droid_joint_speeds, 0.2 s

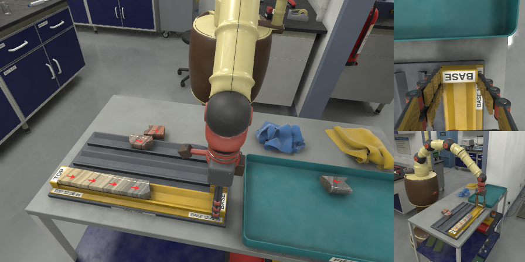R joints -1 51 25 57 1 47 -89, 767 20 45, 0 1 -100, 100 -1 0, 57. Torso joints 269. Base. Camera 1110 5 583, -74 -9 -67, -15 99 3

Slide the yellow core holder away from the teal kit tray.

[-0.02, -0.02, 0.01, 0.02, 0.00, -0.01, 0.02, 0.45, 0.000, 0.001, -0.001, 0.00]
